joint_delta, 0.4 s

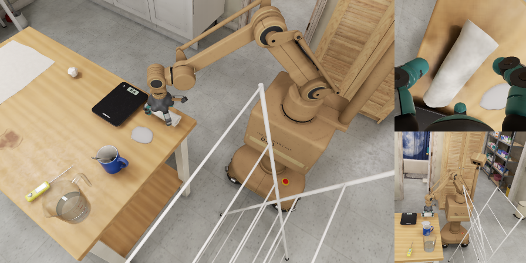R joints 50 41 123 0 90 -51, 428 -477 906, 0 0 -100, 100 2 0, 98, tips 0 -58 120, 52 30 120, -52 30 119. Torso joints 40. Camera 936 63 1855, -45 -32 -84, -57 82 0

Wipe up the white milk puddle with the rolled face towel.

R500515522500500500482t500507500i492495500m507495500
